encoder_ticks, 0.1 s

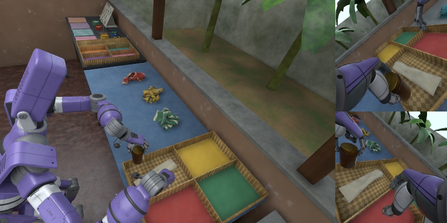R joints 77 67 -22 93 83 -81 -14, 538 -382 213, 0 0 -100, 88 47 0, 56, tips 15 11 124, 21 82 125, 4 82 126, -13 83 122. L joints 111 2 -77 95 45 -95 73, 510 -141 181, 0 0 -100, -98 21 0, 57, tips 15 -12 124, 24 -84 125, 6 -84 125, -10 -43 56. Torso joints 375. Base. Camera 293 -716 1025, 41 63 -66, 88 -46 11
2926,2807,1797,3107,2993,1128,1893,56,15,11,124,21,82,125,4,82,126,-13,83,122,3312,2072,1175,3131,2561,972,2880,57,15,-12,124,24,-84,125,6,-84,125,-10,-43,56,375,0,0,2048

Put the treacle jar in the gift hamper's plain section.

2925,2807,1798,3108,2994,1129,1893,56,15,11,124,21,82,125,4,82,126,-13,83,122,3307,2052,1172,3109,2552,982,2880,42,16,-30,122,23,-75,124,6,-75,123,-10,-43,56,375,0,0,2048
